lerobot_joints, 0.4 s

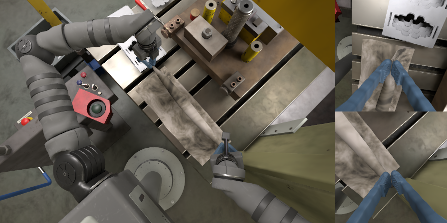R joints 127 21 -120 133 98 -69 -107, 430 -38 170, 42 9 -90, 79 -53 31, 1. L joints 111 75 -106 110 -120 114 -93, 447 421 173, -2 0 -100, 100 0 -2, 1. Camera 259 110 947, 13 14 -98, 74 -68 0
{"right_j1.pos": 127.1, "right_j2.pos": 21.3, "right_j3.pos": -120.0, "right_j4.pos": 132.7, "right_j5.pos": 97.7, "right_j6.pos": -68.8, "right_j7.pos": -107.2, "right_grip.pos": 1, "left_j1.pos": 111.4, "left_j2.pos": 74.6, "left_j3.pos": -106.0, "left_j4.pos": 110.1, "left_j5.pos": -120.1, "left_j6.pos": 114.0, "left_j7.pos": -92.9, "left_grip.pos": 1}

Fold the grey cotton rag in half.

{"right_j1.pos": 113.8, "right_j2.pos": 37.6, "right_j3.pos": -118.9, "right_j4.pos": 137.5, "right_j5.pos": 91.0, "right_j6.pos": -55.5, "right_j7.pos": -127.4, "right_grip.pos": 3, "left_j1.pos": 109.4, "left_j2.pos": 77.3, "left_j3.pos": -111.6, "left_j4.pos": 115.3, "left_j5.pos": -119.6, "left_j6.pos": 112.8, "left_j7.pos": -90.2, "left_grip.pos": 1}
